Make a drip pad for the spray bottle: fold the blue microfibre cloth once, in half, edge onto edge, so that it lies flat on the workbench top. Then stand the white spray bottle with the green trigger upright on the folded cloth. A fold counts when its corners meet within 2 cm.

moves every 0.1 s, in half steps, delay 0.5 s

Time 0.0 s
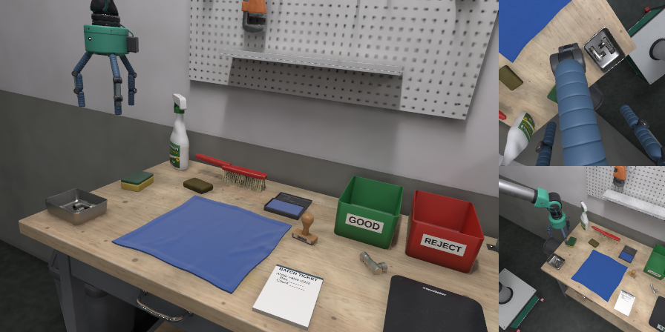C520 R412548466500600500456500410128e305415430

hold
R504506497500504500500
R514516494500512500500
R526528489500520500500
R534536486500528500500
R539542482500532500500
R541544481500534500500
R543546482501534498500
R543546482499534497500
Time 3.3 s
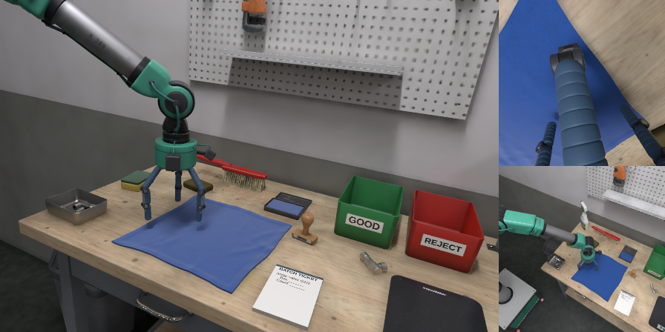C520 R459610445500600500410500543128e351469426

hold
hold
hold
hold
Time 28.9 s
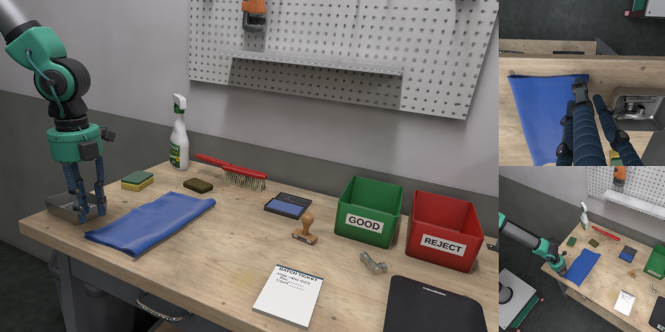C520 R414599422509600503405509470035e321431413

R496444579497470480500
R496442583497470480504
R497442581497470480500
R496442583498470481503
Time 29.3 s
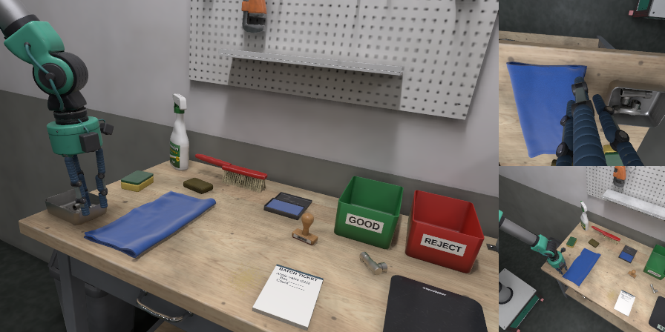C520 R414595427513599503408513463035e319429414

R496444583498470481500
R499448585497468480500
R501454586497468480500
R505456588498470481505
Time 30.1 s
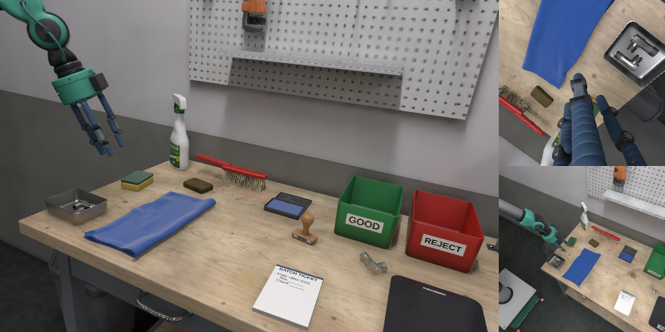C520 R413571464540591509442533426047e297415427

R518476606499476484500
R518480606498476486500
R522486606498476486500
R525490605498478486500
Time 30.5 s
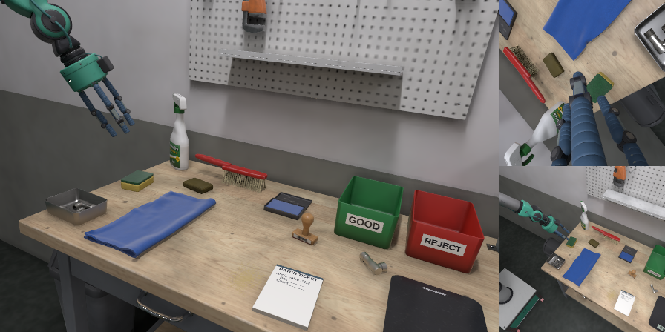C520 R414562483550585516465537414052e291414432

R525492605499478484500
R525492605501478485500
R523494595500480487500
R524492584499482488500
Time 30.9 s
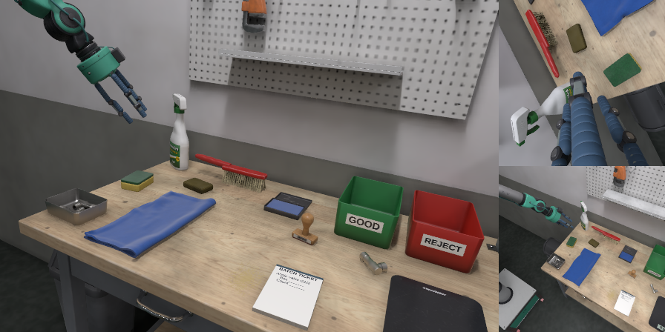C520 R419557507556580523485537409052e291417439

R517494560500486491500
R512498538501490494500
R505500516
hold
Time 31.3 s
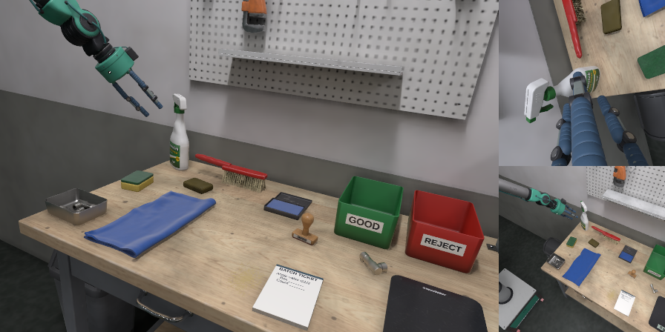C520 R424556530559574531504536407052e294424448

hold
hold
hold
R512516513
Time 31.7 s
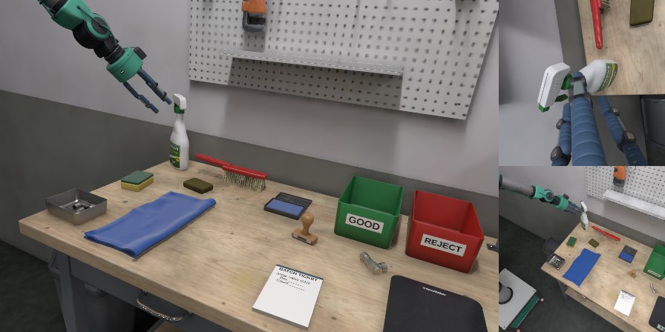C520 R427555542560571536514535407052e298428454

R525532526
R530542529500502500500
R528534523
R525528517
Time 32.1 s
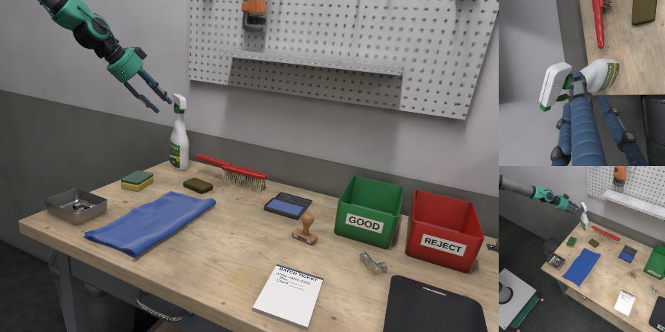C520 R427555542560571537515535408052e298429454

R527530518
R524528515
R520520510
R512512506
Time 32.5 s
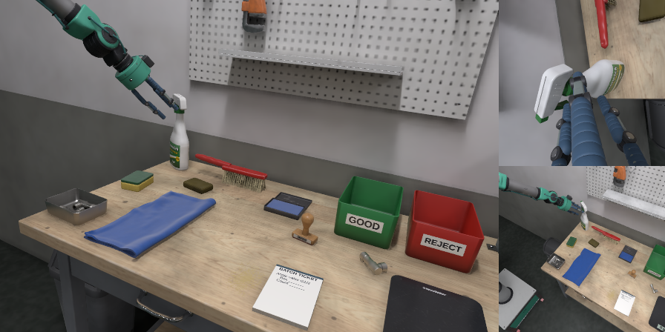C520 R433562547560571536514535407052e302435458

hold
hold
R500496500500500500460
R500500500500500500460
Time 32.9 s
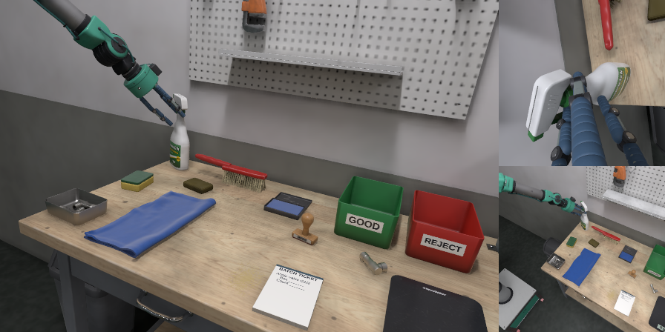C520 R438567550561571536514535407051e308442462

R500500500500500500460
R500498500
hold
R499498502500500500461
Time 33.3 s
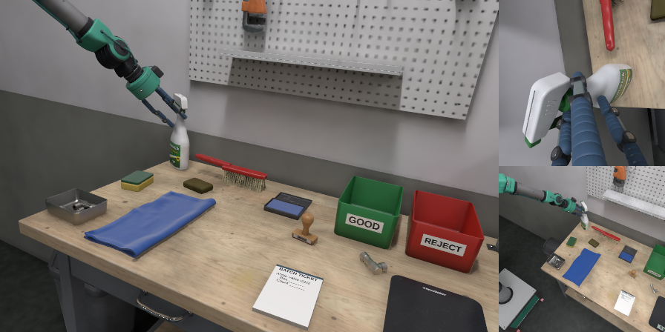C520 R439569551561571536514535408052e309444462

hold
hold
R499498497
R497490496
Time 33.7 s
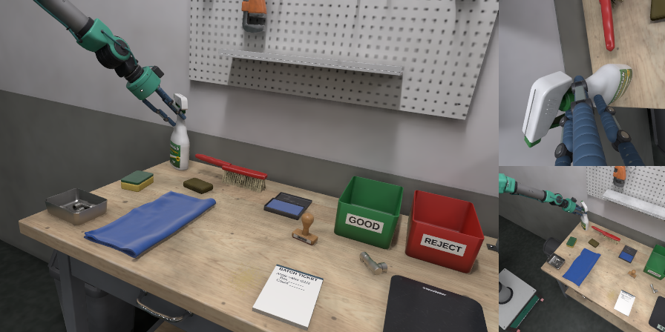C520 R439569551561571536514535407035e309444462

R496480494
R496462491
R495448488
R492442485
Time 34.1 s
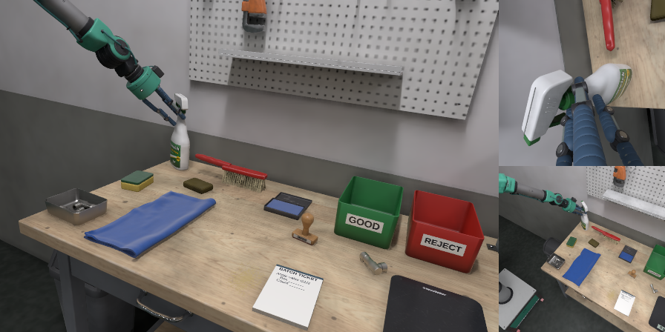C520 R439569551561571536514535407035e309444463

R494444486
R495454488
R496468491
R498482495
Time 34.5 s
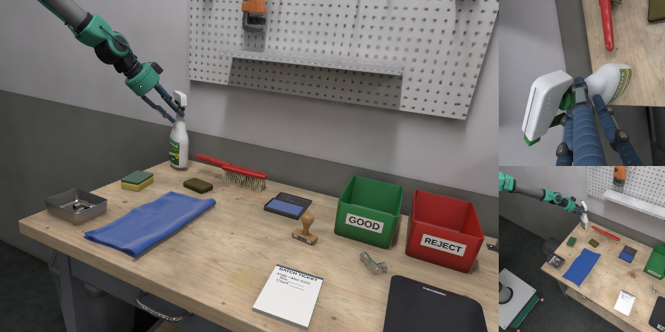C520 R438565550560572536513535407035e308440462

hold
hold
R500494500502500496500
hold
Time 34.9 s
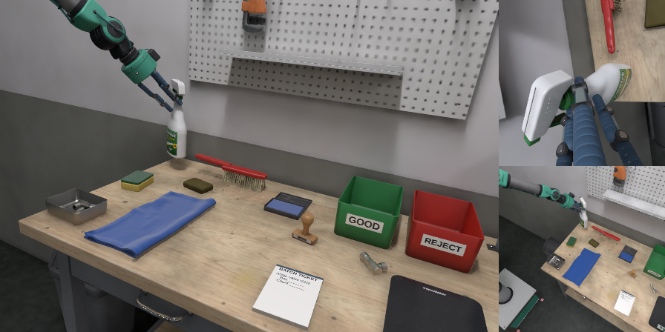C520 R436555547560572536513535407035e305432459

hold
R497496489
R497496476500504500500
R497492462501506498500
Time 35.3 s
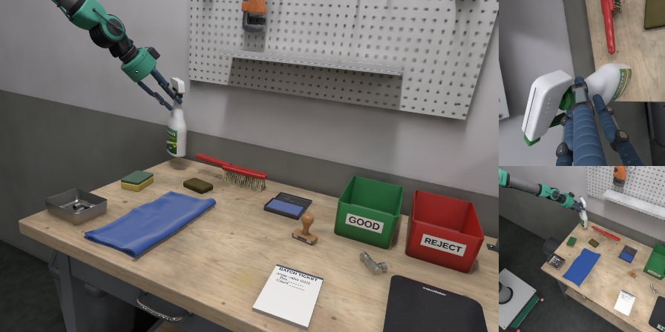C520 R437554546560571536513535407035e305431458

R496490451501508498500
R492494436500512500500
R493492422500516500500
R494492410501516498500
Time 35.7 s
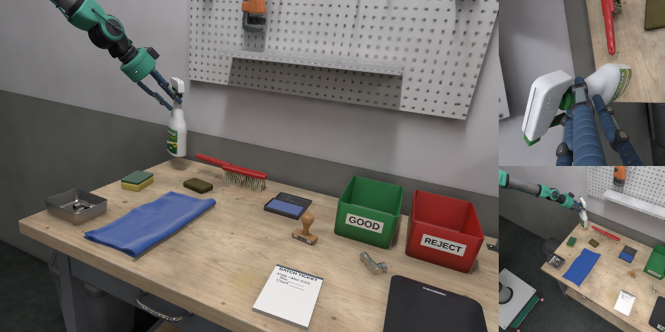C520 R436554545561571536513535407034e304431458

R495492403501518498500
R497494400500520500500e472500459
R500494399500520500500
R503496398500518500500
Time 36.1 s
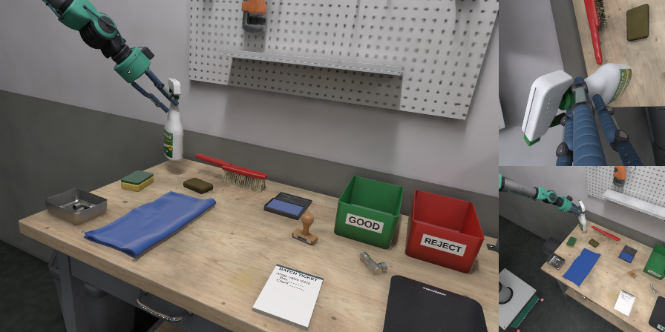C520 R436554533563571531506535407034e300432452

R505494397500518500500
R508494401498518499500
R511496400499518497500
R512496398501518498500
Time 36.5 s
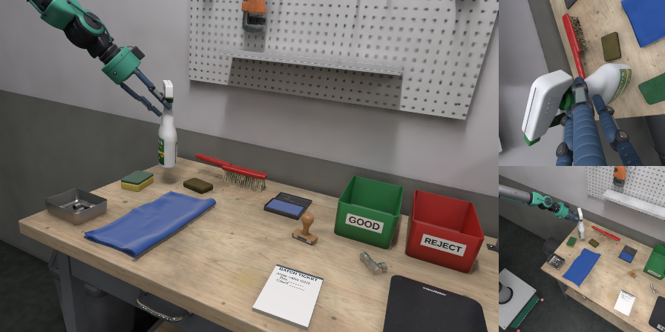C520 R435553512567571522493536407035e293433442

R513496399500518500500
R514496402498518499500
R512496401498518499500
R512494405501516498500
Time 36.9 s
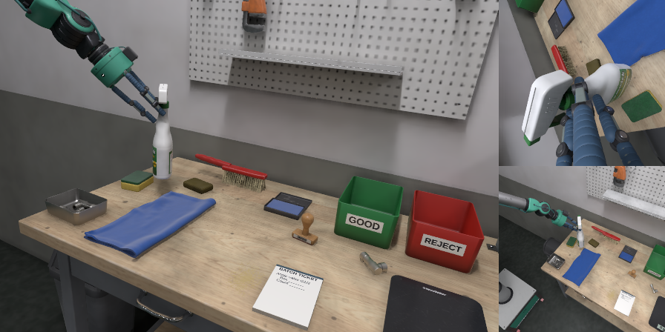C520 R436554490569571513481535408035e288433434

R511500413500516500500
R509512430498514499500
R506524449499512497500
R503536468
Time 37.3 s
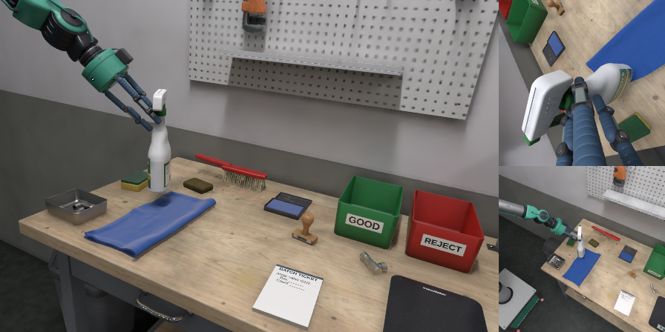C520 R439554468571571504469536412035e286434427

R499536484
R498528495
R498522499
R497516501500500500500
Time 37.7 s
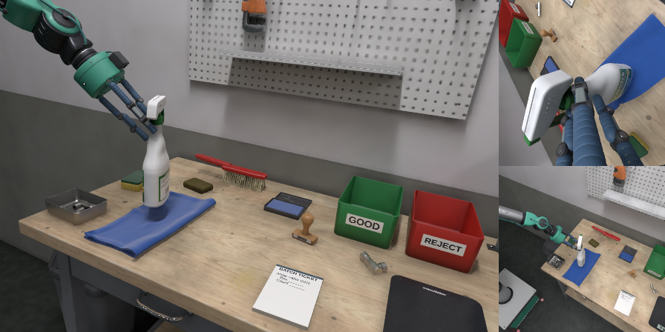C520 R442556450570571496460535416035e285436422

R500514500500500500519
R500506500
hold
hold
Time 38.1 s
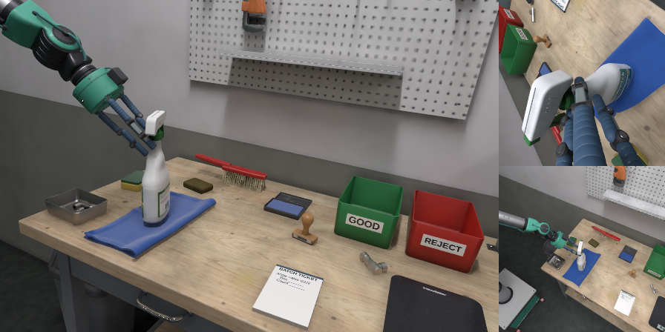C520 R442564447571570495458536416034e286443421

hold
hold
hold
hold
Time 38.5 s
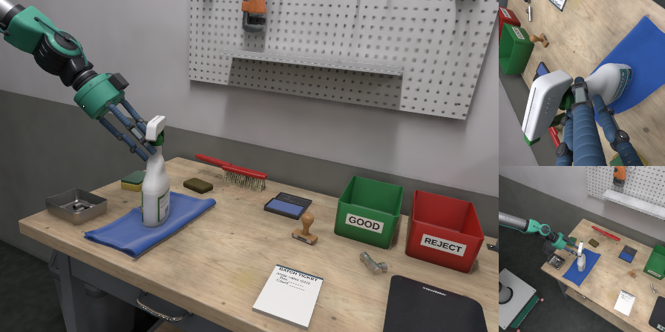C520 R442567447570571495458536416035e287445421

hold
hold
R487486500
R472472502
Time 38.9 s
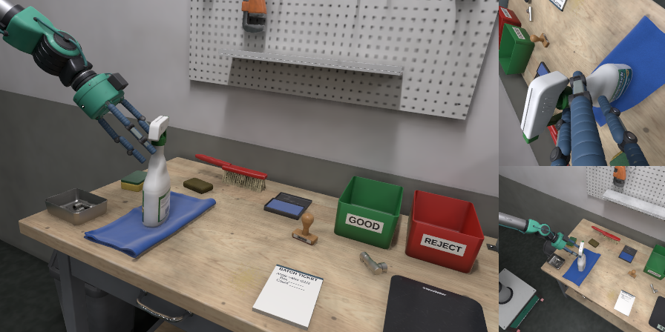C520 R442567447571570495458536416054e287445421

R460458504
R453454503499500502500
R451448504
R448446505499500502507
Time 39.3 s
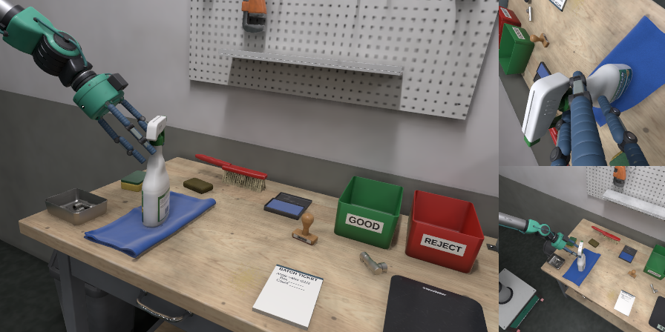C520 R442567447571571495458536416054e287445421

R448450505
R451452504499500502510
R461458502
R472470502
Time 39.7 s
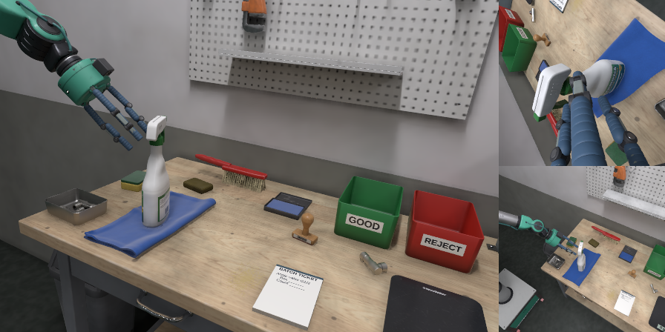C520 R433558447571570495459536416054e278439420

R486488502
hold
hold
hold
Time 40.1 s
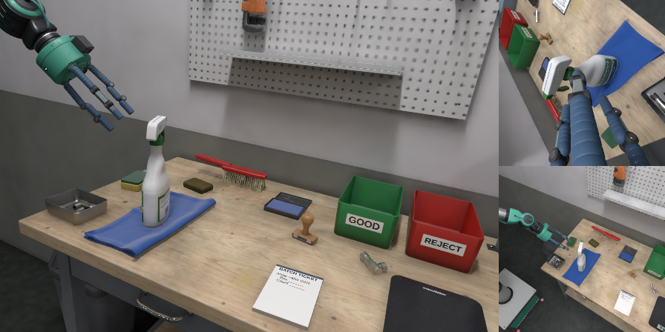C520 R422547448571570495459535416063e266431417

R500498500
hold
hold
hold
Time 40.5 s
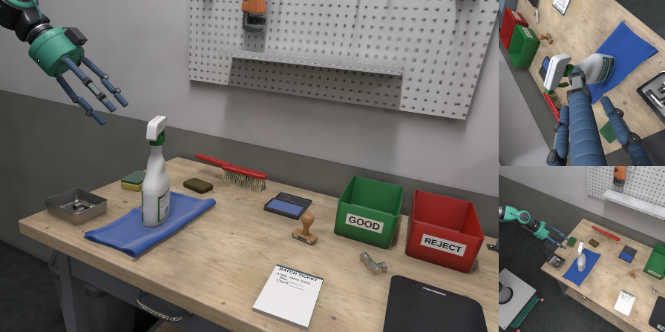C520 R419544448570571495459535416064e262428416

hold
hold
hold
hold
